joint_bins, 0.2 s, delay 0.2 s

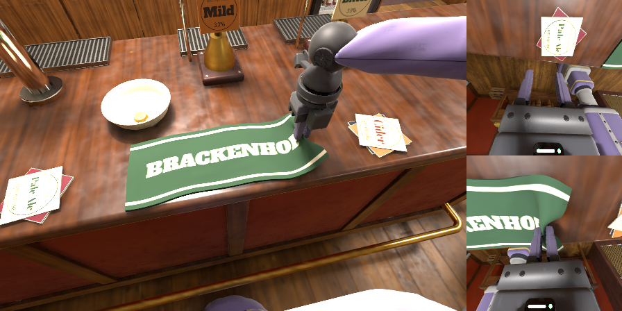R joints 103 50 -118 94 96 -70 41, 381 -215 44, 0 0 -100, 1 -100 0, 7. L joints 105 72 -96 90 94 -95 18, 350 339 138, 0 0 -100, 0 -100 0, 36. Torso joints 455. Camera 102 -15 408, 57 -12 -82, -21 -98 0

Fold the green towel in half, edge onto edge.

142 112 132 131 141 118 145 7 128 128 128 128 128 128 128 133 128
